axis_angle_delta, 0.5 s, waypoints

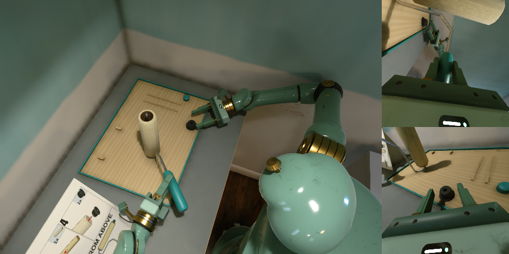R 516 -318 47, 65 69 -33, 73 -69 0, 56. L 443 -11 150, 7 -100 0, 0 0 100, 31. Base. Camera 271 217 911, 24 -48 -84, -86 -51 5

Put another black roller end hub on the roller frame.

right position: 1.3 1.8 -2.3; gripper: 5.2
left position: 0.0 0.0 0.0; rotation: 0.27 0.95 -0.18 0.4; gripper: 2.1
